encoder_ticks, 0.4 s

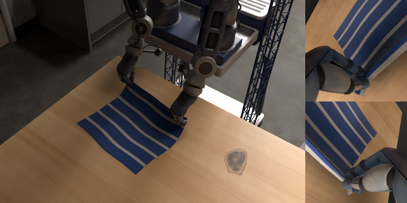R joints 19 35 49 137 -106 39 126, 574 -12 921, -15 2 -99, 98 -14 -15, 0, tips 13 34 106, 18 44 106, 3 42 106, -11 38 102. L joints 26 29 7 129 108 11 -135, 612 238 920, -15 2 -99, -98 14 15, 0, tips 12 -32 105, 19 -43 106, 3 -41 106, -11 -38 102. Torso joints 568. Camera 1390 689 1910, -56 -41 -72, -60 80 1
2266,2450,2601,3610,838,2494,3484,0,13,34,106,18,44,106,3,42,106,-11,38,102,2348,2378,2125,3520,3273,2172,513,0,12,-32,105,19,-43,106,3,-41,106,-11,-38,102,568

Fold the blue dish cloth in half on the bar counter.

2270,2443,2596,3589,883,2473,3431,0,14,51,100,17,36,103,4,36,103,-11,38,102,2414,2382,2213,3498,3095,2117,687,0,14,-48,100,17,-33,102,3,-37,103,-11,-38,102,568
